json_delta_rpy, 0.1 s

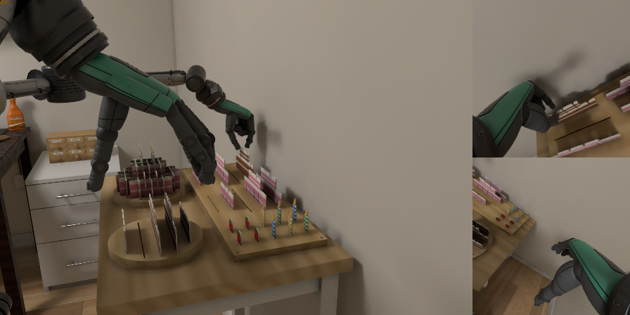R 433 -244 214, 0 0 -100, 100 0 0, 96, tips 15 -12 123, 21 106 124, 4 106 125, -13 107 122, -28 104 102. L 735 337 81, 9 0 -100, -99 -7 -9, 4, tips 15 -33 124, 16 -61 126, 7 -44 74, -10 -40 66, -22 -39 60. Base. Camera 399 -671 355, 29 92 -28, 95 -30 -1

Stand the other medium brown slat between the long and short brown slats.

{"left": {"position": {"x": -0.1, "y": -0.4, "z": -3.3}, "grip": 0.04}}
